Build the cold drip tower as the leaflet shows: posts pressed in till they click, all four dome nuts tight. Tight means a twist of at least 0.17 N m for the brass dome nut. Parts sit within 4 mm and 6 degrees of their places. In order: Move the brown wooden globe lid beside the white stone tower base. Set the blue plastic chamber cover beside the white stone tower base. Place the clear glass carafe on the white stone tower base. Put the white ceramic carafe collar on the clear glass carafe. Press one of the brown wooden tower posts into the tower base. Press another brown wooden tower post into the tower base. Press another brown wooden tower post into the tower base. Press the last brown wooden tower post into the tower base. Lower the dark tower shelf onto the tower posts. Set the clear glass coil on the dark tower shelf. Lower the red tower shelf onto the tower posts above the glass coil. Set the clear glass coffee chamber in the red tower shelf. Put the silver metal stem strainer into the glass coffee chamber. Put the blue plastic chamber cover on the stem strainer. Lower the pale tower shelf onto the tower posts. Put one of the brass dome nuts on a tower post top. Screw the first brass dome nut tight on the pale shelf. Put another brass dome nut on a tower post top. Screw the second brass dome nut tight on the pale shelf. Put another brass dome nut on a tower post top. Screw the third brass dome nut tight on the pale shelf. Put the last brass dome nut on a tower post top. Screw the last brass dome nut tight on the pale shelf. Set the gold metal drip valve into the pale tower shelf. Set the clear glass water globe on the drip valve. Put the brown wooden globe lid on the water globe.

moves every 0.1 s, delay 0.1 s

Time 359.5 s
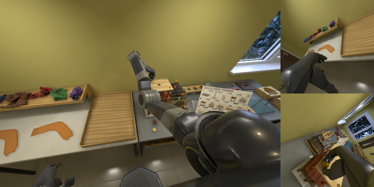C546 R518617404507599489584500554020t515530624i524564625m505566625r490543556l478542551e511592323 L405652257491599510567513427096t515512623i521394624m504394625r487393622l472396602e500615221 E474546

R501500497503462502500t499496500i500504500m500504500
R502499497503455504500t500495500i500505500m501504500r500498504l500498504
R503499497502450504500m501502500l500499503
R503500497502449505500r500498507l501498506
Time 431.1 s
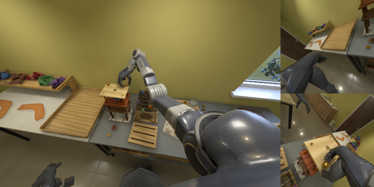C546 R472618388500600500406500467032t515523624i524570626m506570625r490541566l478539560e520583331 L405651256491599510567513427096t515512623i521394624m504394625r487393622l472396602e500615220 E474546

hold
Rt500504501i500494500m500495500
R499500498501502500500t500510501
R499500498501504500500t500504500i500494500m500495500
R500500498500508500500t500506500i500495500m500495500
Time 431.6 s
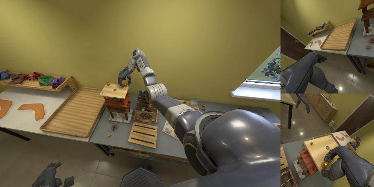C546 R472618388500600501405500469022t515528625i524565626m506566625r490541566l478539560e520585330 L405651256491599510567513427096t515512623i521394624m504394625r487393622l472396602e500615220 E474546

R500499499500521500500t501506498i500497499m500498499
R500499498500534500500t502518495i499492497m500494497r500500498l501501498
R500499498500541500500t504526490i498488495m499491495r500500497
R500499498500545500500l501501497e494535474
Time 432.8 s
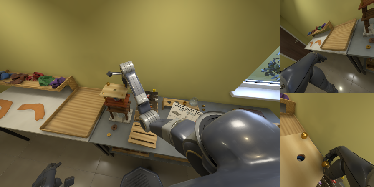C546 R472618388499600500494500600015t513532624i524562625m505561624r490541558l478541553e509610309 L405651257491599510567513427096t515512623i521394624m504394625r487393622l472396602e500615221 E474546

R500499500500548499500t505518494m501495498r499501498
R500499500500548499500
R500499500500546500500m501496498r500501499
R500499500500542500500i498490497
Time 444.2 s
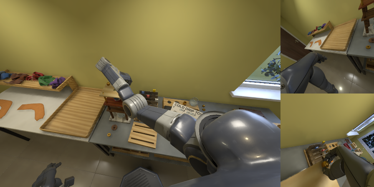C546 R472618388500600501589500546015t515532624i525562625m506562624r490543556l478542551e495587314 L405651257491599510567513427096t515512623i521394624m504394625r487393622l472396602e500615221 E474546

R502499499500498500500t500503500i499498500m500499500
R502499499500492500500t500499500i500501500m500501500
R502500500500478500500t500498500i500502500m500503500
R501500500499465500500t500498499i500504499m500504500
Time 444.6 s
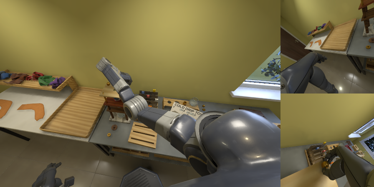C546 R472618388500600501580499560020t515529624i525564625m506563625r490543556l478542551e497593313 L405651257492599510567513427096t515512623i521394624m504394625r487393622l472396602e500615221 E474546

R501500499499457500500t500496499i500506500m500505500r500500501l500500501
R502500499500453500500t500496500m500505500r500499504l501498503
R502500498500452500500l501497504
R501499499500452500500i499501500m500502501r500498506l500499503
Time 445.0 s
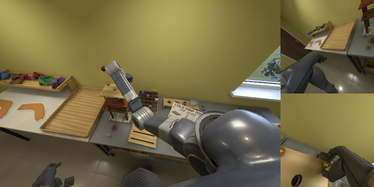C546 R472618388500600500522500597030t515524624i525569625m506569625r490542559l479540554e506608308 L405651257491599510567513427096t515512623i521394624m504394625r487393622l472396602e500615221 E474546

R500499500500452500500r500500504l500499502
R500499500500452500500r500500504l500500502
R500499499500452501500r500500502
R501500499500452501500r500500502l500500502
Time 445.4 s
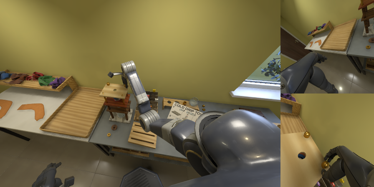C546 R472618388501600500451500587031t515524624i524570625m506570626r490541564l478540556e515612310 L405651257491599510567513427096t515512623i521394624m504394625r487393622l472396602e500615221 E474546

R501500499500451500500r500500502
R500499499499451500500r500499501l500500502
R500499499499452500500r500499501
R500499499499452501500l501500501
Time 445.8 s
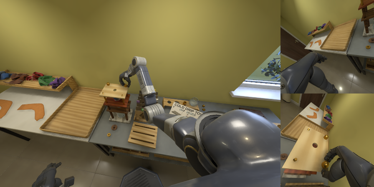C546 R472618388501600501405501531031t515524624i524570625m506570626r490540566l478540558e519604320 L405651257491599510567513427096t515512623i521394624m504394625r487393622l472396602e500615221 E474546

R500499499499456501500l501500501
R500498498500461500500
R500498497500467500500
R501498498500481500500
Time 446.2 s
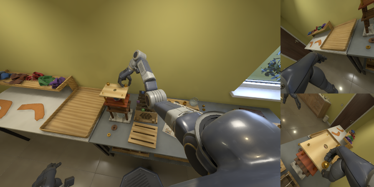C546 R472618388500600500404500471031t515524624i524570625m506570626r490540566l479539559e520586330 L405651256491599510567513427096t515512623i521394624m504394625r487393622l472396602e500615220 E474546

hold
R500500498
R500500498
Rt500504500i500496500m500494500
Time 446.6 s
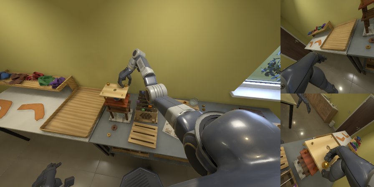C546 R472618388500600500406500467031t515524624i524570625m506570626r490540566l479539559e520584331 L405651257491599510567513427096t515512623i521394624m504394625r487393622l472396602e500615221 E474546

R500499499500501500500t500509500
R499499499500502500500t500504500i500496500m500494499
R500499498500505501500t500503500i500495500m500495499
R500500498500509501500t500498500
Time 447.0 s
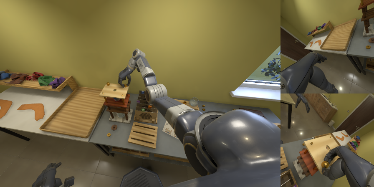C546 R472618388500600500405500470020t515529624i524565625m506563625r490540566l479539559e520586330 L405651257491599510567513427096t515512623i521394624m504394625r487393622l472396602e500615220 E474546

R500500498500522500500t501500500i500500499m501500500
R501499498500534499500t501513496i499496498m500496498r500500498l500500499
R501499498500541500500t503524492i498490497m500491496r500500497l500500497
R501499498500545500500t504529489i498486496m499486494
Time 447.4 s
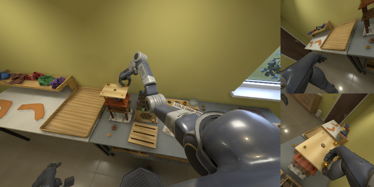C546 R472618388500600500401500516017t514531623i523563625m506562625r490540564l479540558e520601322 L405651256491599510567513427096t515512623i521394624m504394625r487393622l472396602e500615220 E474546

R500499498500547500500i498486495r500500497l501500498
R499499498500548500500t504527489i498484494m499485493r500500497l501501498
R499499498500548500500t504526490i498485495m499486494l501501498
R500499499500547499500t504525490i498486495m500487494r500500497l500500498
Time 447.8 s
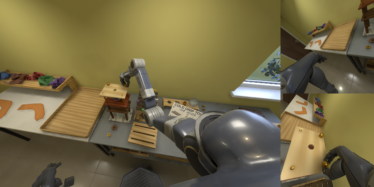C546 R472618388499600500438500578015t514532624i524563625m506561624r490540561l479540555e517611312 L405651257491599510567513427096t515512623i521394624m504394625r487393622l472396602e500615221 E474546

R500499499500547499500t503524491i498487496m500488495l500500498e481502487
R499499498500548500500t503522492i498488497m500490496r500501497l500500498
R499499498500548500500t503521493i498489497m499491496l500501498
R499499499500548499500t503519493i498490496
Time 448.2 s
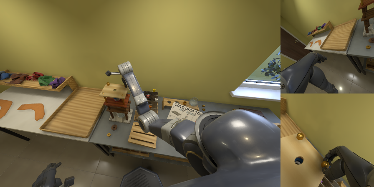C546 R472618388499600500505500600015t514531624i524562625m506560625r491541558l479541552e509611308 L405651257491599510567513427096t515512623i521394624m504394625r487393622l472396602e500615221 E474546

R499499499499548499500t503517495i498491497m500492497r499501499l500501499
R499499500499548499500t503516495i498492497m500493497r499501499l500501499
R499499500500545499500
R500499499500542499500r500501499
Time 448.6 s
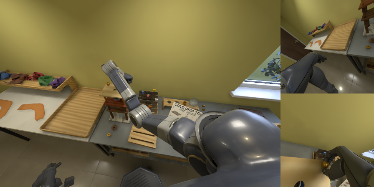C546 R472618388499600501570500572016t514530624i524562625m506560625r490542557l478542551e499598311 L405651257491599510567513427096t515512623i521394624m504394625r487393622l472396602e500615221 E474546

R500499499500534500500t504518494
R500499499499518500500
Rt504520493i498491497m500492496r500501499
Rt504521493i498490497m500491496
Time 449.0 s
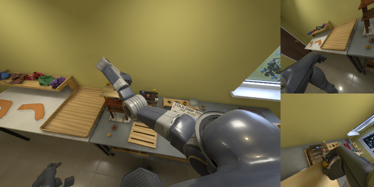C546 R472618388500600500589500546016t514531624i524562625m506560625r490542556l478542551e495587314 L405651257491599510567513427096t515512623i521394624m504394625r487393622l472396602e500615221 E474546

hold
Rt503513496i499494498m500494498
R501499500500498500500t500502500i500499500m500499500
R501499500500490500500t500499500i500501500m500501500
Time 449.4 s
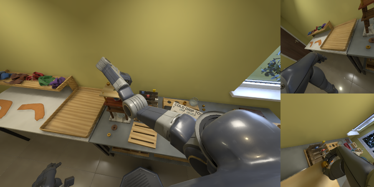C546 R472618388500600501588500547017t514530624i524563625m506561625r490543556l478542551e495588314 L405651257491599510567513427096t515512623i521394624m504394625r487393622l472396602e500615221 E474546

R501499500499475500500t500498500i500503500m500503500
R501500499499464500500t500497500i500504500m500504500
R501500499500457500500t500495500i500505500m500506500r500499502l500499501
R501499499500453500500m500506500r500497503l500500503
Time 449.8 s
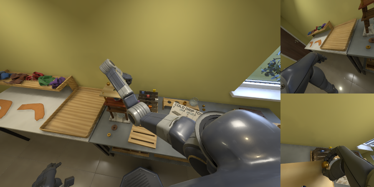C546 R472618388500600500555500584025t514526624i524567625m506566625r490543556l478542551e501602310 L405651257492599510567513427096t515512623i521394624m504394625r487393622l472396602e500615221 E474546

R501499499500452500500t501497500r500498506l500499504
R501499499500452500500t501499500i500501500r500499504l501497504
R501499499501452500500r500500503l501498505
R501499500501452500500r500500502
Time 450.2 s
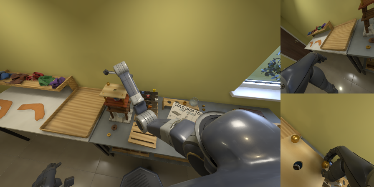C546 R472618388500600500484500599031t515524624i524569625m506570625r490540562l479539557e511612308 L405651257491599510567513427096t515512623i521394624m504394625r487393622l472396602e500615221 E474546

R501499500500452500500r500500502l500500502
R501499499499452500500r500500502l500500502
R500499499499451501500r500500502
R500499499499451501500r500500502
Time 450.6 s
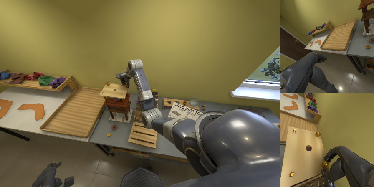C546 R472618388501600500421500562031t515523624i524569625m506570625r490540564l479539560e517609314 L405651257491599510567513427096t515512623i521394624m504394625r487393622l472396602e500615221 E474546

R500499499500452501500r500500502
R500499499500452501500
R500499499499456500500
R500498499500462500500
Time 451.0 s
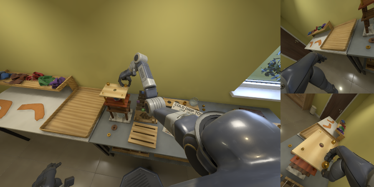C546 R472618388500600500400500495031t515523624i524569625m506570625r490540566l479539560e520595326 L405651257491599510567513427096t515512623i521394624m504394625r487393622l472396602e500615221 E474546

R500498498500469500500
R501498497500483500500
hold
hold
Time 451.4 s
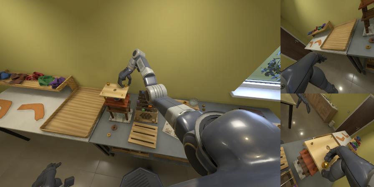C546 R472618388500600500406500467031t515523624i524569625m506570625r490540566l479539560e520584330 L405651256491599510567513427096t515512623i521394624m504394625r487393622l472396602e500615220 E474546

R500500499500500500500
R500500499
hold
Rt500505500i500496500m500496500
R500499498500501500500
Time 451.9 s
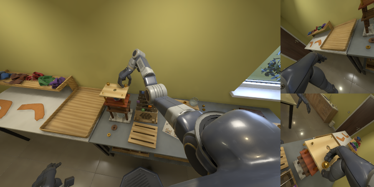C546 R472618388500600500406500467031t515524624i524569625m506570625r490540566l479539560e520584331 L405651257491599510567513427096t515512623i521394624m504394625r487393622l472396602e500615220 E474546

R500499498500503500500t500505500i500496500m500496500
R500499498500505500500t500504500i500496500m500496500
R500499499500510500500t500504500i500496500m500496500
R500499499500523500500t500501500i500498500m500498500
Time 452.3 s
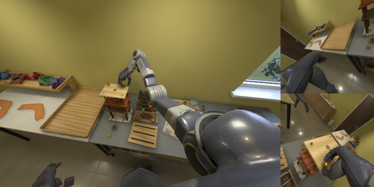C546 R472618388500600500404500473020t515529625i524564625m506564625r490540566l479539560e520588329 L405651257491599510567513427096t515512623i521394624m504394625r487393622l472396602e500615221 E474546

R501500498501535500500t501512496i499495498m500495498r500500498l500500498
R501500498501542500500t503523491i498490496m499491495r500500497
R501499499500545500500t504527489i498487495m499489495l501500497
R500499499500547500500t504526489i498485495m499489495r500500497
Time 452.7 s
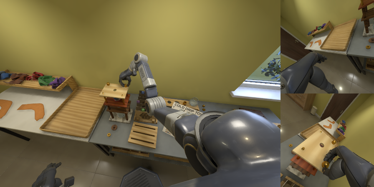C546 R472619388500600500404500527016t514532623i524564625m506562624r490540564l478539558e520605319 L405651257491599510567513427096t515512623i521394624m504394625r487393622l472396602e500615221 E474546

R500498499500548500500t504527489i497484495m500488495r500500497l501501497
R500498499500548500500r500500497
R499499499500548500500t504526489r500500497l500500498
R500499499500547500500t504525490i497485495m500490496r500500497l500500498
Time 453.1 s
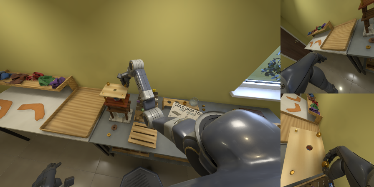C546 R472618388500600500446500584015t515533624i524564625m506561624r490540560l479540555e516612310 L405651257491599510567513427096t515512623i521394624m504394625r487393622l472396602e500615221 E474546

R500499499500547500500t504523491i497486495m500491496l500500498
R500499500499548499500t503522492i497487496r500501498l500501498
R500499500499548499500t503521493m500492497l500501498
R500499499500548499500t503521493i498488496m500493497
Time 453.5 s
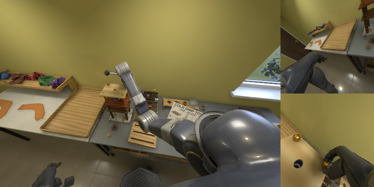C546 R472618388499600500516500599016t514532624i524563625m506561624r491541558l479541552e507608309 L405651257491599510567513427096t515512623i521394624m504394625r487393622l472396602e500615221 E474546

R501499499500548500500t504520493r499501499l500501499
R501499499499545500500i499489496m499494497
R501499499499542500500t505519494i499490497m499494498r499501499
R501499499500533499500r500502499
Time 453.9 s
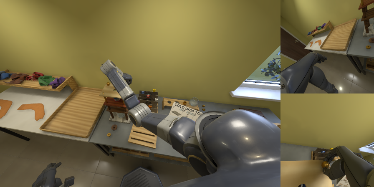C546 R472618388499600501576500565015t513532624i524563625m506561624r490542557l478542551e497593313 L405651257491599510567513427096t515512623i521394624m504394625r487393622l472396602e500615221 E474546

R502499499499517499500t506520493
R502499499
Rt506519493
hold
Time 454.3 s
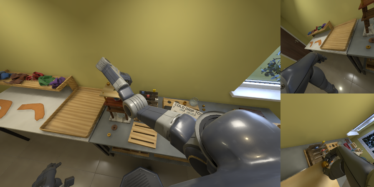C546 R472618388500600501589499546015t513532624i524563625m506561624r490543556l478542551e495587315 L405651257491599510567513427096t515512623i521394624m504394625r487393622l472396602e500615221 E474546

R502499499500499500500t503510497i499494498m500497499
R502499500500497500500t500501500i500499500m500499500
R502499500499489501500t500499500i500501500m500502500
R501499500499475501500t500498500i500503500m500503500
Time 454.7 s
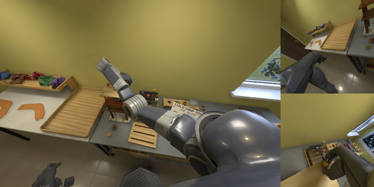C546 R472618388500600501587499550018t513530624i525564625m506561625r490543556l478542551e496590314 L405651257492599510567513427096t515512623i521394624m504394625r487393622l472396602e500615221 E474546

R501500499499463500500t500498500i500504500m500504500
R502500499500456500500t500495500i500505500m500506500r500499502l500499501
R501499499500453500500t501495500m500506500r500498504l501498503
R501499499500452500500i499502500r500497505l501498506
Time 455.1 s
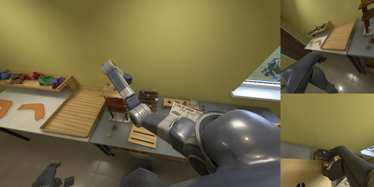C546 R472618388500600500545500589027t513526624i525568625m506567625r490542557l478541552e505606309 L405651257492599510567513427096t515512623i521394624m504394625r487393622l472396602e500615221 E474546

R501500499500452500500t501499500r500499506l500500504
R501500499500452500500m501500501r500499504l500500502
R500499499500452500500r500500504l500500502
R500499500500452501500r500500502
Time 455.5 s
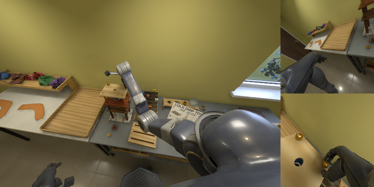C546 R472618388500600500473500596031t514523624i524569625m506570625r490540563l478540556e513612309 L405651257491599510567513427096t515512623i521394624m504394625r487393622l472396602e500615221 E474546

R501500500500452501500r500500502l500500502
R501499499500452500500
R500499499500451500500
R500499499499451500500l501499501
